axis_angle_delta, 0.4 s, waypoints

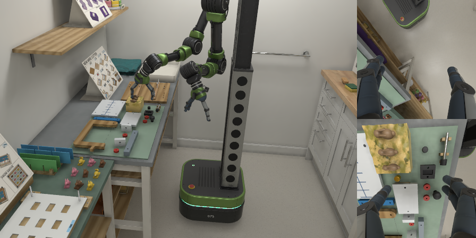R 483 219 125, 2 0 -100, -100 -4 -2, 106, tips 0 -63 146, 12 61 147, -12 61 147. L 138 489 167, 0 -6 -100, -78 62 -4, 126, tips 0 75 145, 12 -74 147, -12 -74 147. Base. Camera 124 2076 949, 6 -89 -46, -100 -9 3

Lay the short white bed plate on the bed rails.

right position: -0.1 0.0 0.0; rotation: 0.74 -0.67 -0.06 0.1; gripper: 10.7; thumb: 0.0 0.0 0.0; index: 0.0 0.0 0.0; middle: 0.0 0.0 0.0
left position: -0.1 0.0 0.0; rotation: 0.61 -0.79 0.06 0.1
base: 1.0 8.1 0.1
